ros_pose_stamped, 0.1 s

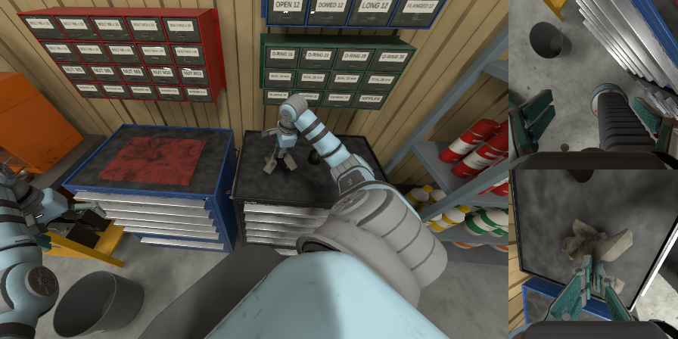R 391 -455 133, 19 -13 -97, -82 52 -23, 5. L 552 212 129, 0 0 -100, 0 -100 0, 120. Camera 80 -51 608, 50 -42 -76, -65 -76 0
right_pose: {position: {x: 0.3912, y: -0.4548, z: 0.1330}, orientation: {x: -0.477, y: 0.871, z: -0.104, w: 0.051}}
right_gripper: {position: 0.0047}
left_pose: {position: {x: 0.5521, y: 0.2117, z: 0.1285}, orientation: {x: -1.000, y: 0.000, z: 0.001, w: 0.000}}
left_gripper: {position: 0.1200}

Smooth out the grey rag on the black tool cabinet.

right_pose: {position: {x: 0.3660, y: -0.4440, z: 0.1007}, orientation: {x: -0.470, y: 0.881, z: -0.056, w: 0.028}}
right_gripper: {position: 0.0000}
left_pose: {position: {x: 0.5517, y: 0.2118, z: 0.1289}, orientation: {x: -1.000, y: 0.000, z: 0.000, w: 0.000}}
